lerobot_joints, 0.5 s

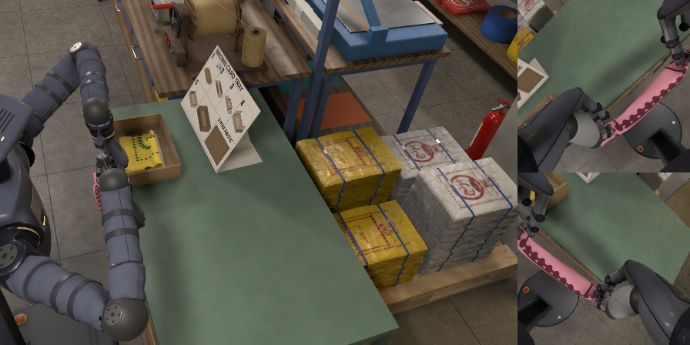R joints 110 51 -75 132 114 -95 78, 307 -129 1122, -49 4 -87, 86 18 -47, 0, tips 15 36 125, 25 49 125, 8 52 125, -10 43 56, -22 42 51. L joints 115 37 -81 128 113 -88 88, 305 58 1119, -50 -5 -87, -86 16 48, 1, tips 16 -35 124, 23 -51 126, 5 -51 124, -10 -43 56, -22 -42 51. Torso joints 676. Base. Camera 245 -1033 2270, 31 62 -72, 93 -34 11
{"right_j1.pos": 110.1, "right_j2.pos": 50.9, "right_j3.pos": -74.7, "right_j4.pos": 131.9, "right_j5.pos": 113.9, "right_j6.pos": -94.5, "right_j7.pos": 77.8, "right_grip.pos": 0, "right_thumb_x.pos": 14.5, "right_thumb_y.pos": 36.4, "right_thumb_z.pos": 124.8, "right_index_x.pos": 25.5, "right_index_y.pos": 49.2, "right_index_z.pos": 125.3, "right_middle_x.pos": 8.4, "right_middle_y.pos": 51.8, "right_middle_z.pos": 125.1, "right_ring_x.pos": -10.3, "right_ring_y.pos": 42.9, "right_ring_z.pos": 56.2, "right_little_x.pos": -21.9, "right_little_y.pos": 41.6, "right_little_z.pos": 51.2, "left_j1.pos": 114.8, "left_j2.pos": 37.0, "left_j3.pos": -80.9, "left_j4.pos": 128.1, "left_j5.pos": 112.9, "left_j6.pos": -88.4, "left_j7.pos": 88.2, "left_grip.pos": 1, "left_thumb_x.pos": 15.7, "left_thumb_y.pos": -35.1, "left_thumb_z.pos": 124.4, "left_index_x.pos": 22.9, "left_index_y.pos": -51.2, "left_index_z.pos": 125.9, "left_middle_x.pos": 5.0, "left_middle_y.pos": -51.3, "left_middle_z.pos": 124.4, "left_ring_x.pos": -10.2, "left_ring_y.pos": -42.7, "left_ring_z.pos": 55.7, "left_little_x.pos": -21.9, "left_little_y.pos": -42.1, "left_little_z.pos": 50.8, "t1.pos": 676.1, "forward.pos": 0.0, "left.pos": 0.0, "turn_left.pos": 0.0}

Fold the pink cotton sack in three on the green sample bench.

{"right_j1.pos": 106.4, "right_j2.pos": 51.8, "right_j3.pos": -77.1, "right_j4.pos": 134.1, "right_j5.pos": 110.1, "right_j6.pos": -92.0, "right_j7.pos": 77.8, "right_grip.pos": 0, "right_thumb_x.pos": 18.0, "right_thumb_y.pos": 62.3, "right_thumb_z.pos": 114.0, "right_index_x.pos": 19.9, "right_index_y.pos": 36.7, "right_index_z.pos": 119.6, "right_middle_x.pos": 5.2, "right_middle_y.pos": 41.7, "right_middle_z.pos": 118.9, "right_ring_x.pos": -10.6, "right_ring_y.pos": 42.9, "right_ring_z.pos": 55.8, "right_little_x.pos": -21.5, "right_little_y.pos": 41.6, "right_little_z.pos": 51.2, "left_j1.pos": 112.3, "left_j2.pos": 37.3, "left_j3.pos": -84.3, "left_j4.pos": 130.0, "left_j5.pos": 109.7, "left_j6.pos": -85.5, "left_j7.pos": 88.6, "left_grip.pos": 0, "left_thumb_x.pos": 17.8, "left_thumb_y.pos": -59.3, "left_thumb_z.pos": 114.8, "left_index_x.pos": 20.1, "left_index_y.pos": -39.2, "left_index_z.pos": 120.3, "left_middle_x.pos": 5.0, "left_middle_y.pos": -42.7, "left_middle_z.pos": 119.8, "left_ring_x.pos": -10.3, "left_ring_y.pos": -43.0, "left_ring_z.pos": 55.4, "left_little_x.pos": -21.3, "left_little_y.pos": -41.3, "left_little_z.pos": 51.2, "t1.pos": 676.1, "forward.pos": 0.0, "left.pos": 0.0, "turn_left.pos": 0.0}
